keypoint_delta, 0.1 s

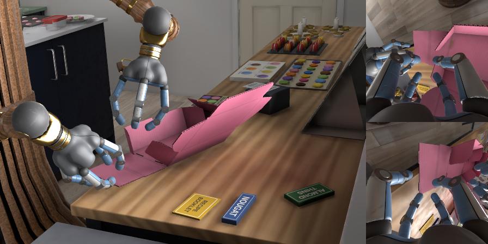R -223 571 1238, 47 71 53, 86 -50 -9, 72, tips 0 -62 179, 32 0 179, 0 29 179, -29 0 179. L -154 482 1355, -25 91 -32, -9 31 95, 50, tips 0 34 179, 37 0 179, 0 -36 180, -37 0 179. Base. Camera 1411, -2 34 94, 100 5 0

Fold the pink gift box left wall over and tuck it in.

R494475497504497501496502500t500500500i494500500m500494500r499500500 L509496516506495483501509524t500487500i488500500m500513499r512500500 B500500500
